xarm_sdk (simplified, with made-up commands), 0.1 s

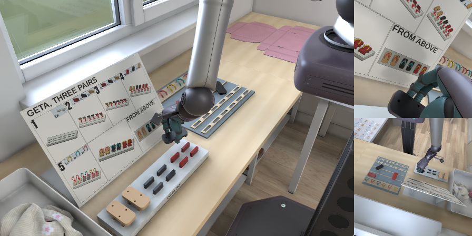R 434 249 94, 1 -7 -100, 87 -50 4, 33, tips 15 22 124, 23 70 125, 6 71 125, -10 43 56, -22 42 51. Base. Camera 58 839 703, 41 -67 -61, -85 -52 0
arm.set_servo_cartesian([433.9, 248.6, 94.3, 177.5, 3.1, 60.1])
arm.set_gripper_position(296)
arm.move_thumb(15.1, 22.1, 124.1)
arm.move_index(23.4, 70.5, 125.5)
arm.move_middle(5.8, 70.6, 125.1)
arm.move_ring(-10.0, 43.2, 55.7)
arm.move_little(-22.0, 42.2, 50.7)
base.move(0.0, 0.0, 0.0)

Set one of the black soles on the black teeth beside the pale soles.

arm.set_servo_cartesian([428.3, 281.0, 94.4, 177.3, 2.7, 47.6])
arm.set_gripper_position(164)
arm.move_thumb(15.1, 34.1, 122.1)
arm.move_index(22.7, 63.8, 124.3)
arm.move_middle(6.1, 65.0, 123.5)
arm.move_ring(-10.1, 43.5, 55.7)
arm.move_little(-21.3, 41.4, 51.1)
base.move(0.0, 0.1, 0.0)
